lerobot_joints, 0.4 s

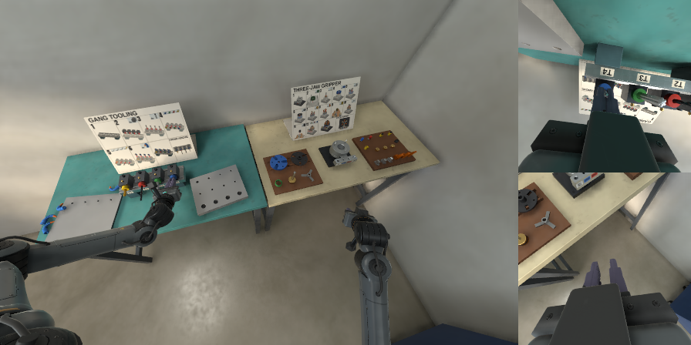R joints -3 12 -3 112 -2 -71 10, 530 -297 984, 61 -11 -79, -4 -99 11, 20. L joints 18 71 -74 102 45 -47 -106, 479 502 958, 80 43 -42, -47 88 1, 5. Torso joints 558. Base. Head 15 60. Camera 225 16 1675, 49 13 -86, 26 -97 0
{"right_j1.pos": -2.9, "right_j2.pos": 11.7, "right_j3.pos": -3.1, "right_j4.pos": 111.7, "right_j5.pos": -1.7, "right_j6.pos": -71.5, "right_j7.pos": 9.5, "right_grip.pos": 22, "left_j1.pos": 17.5, "left_j2.pos": 70.5, "left_j3.pos": -74.2, "left_j4.pos": 101.9, "left_j5.pos": 45.5, "left_j6.pos": -46.9, "left_j7.pos": -106.1, "left_grip.pos": 5, "t1.pos": 558.3, "forward.pos": 0.0, "left.pos": 0.0, "turn_left.pos": 0.0, "pan.pos": 14.9, "tilt.pos": 59.5}

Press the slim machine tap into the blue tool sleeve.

{"right_j1.pos": -2.5, "right_j2.pos": 11.8, "right_j3.pos": -3.6, "right_j4.pos": 111.4, "right_j5.pos": -1.4, "right_j6.pos": -71.4, "right_j7.pos": 9.7, "right_grip.pos": 22, "left_j1.pos": 17.8, "left_j2.pos": 70.8, "left_j3.pos": -73.8, "left_j4.pos": 100.8, "left_j5.pos": 44.8, "left_j6.pos": -45.2, "left_j7.pos": -105.2, "left_grip.pos": 0, "t1.pos": 558.8, "forward.pos": -0.1, "left.pos": 0.1, "turn_left.pos": 0.0, "pan.pos": 14.9, "tilt.pos": 59.5}
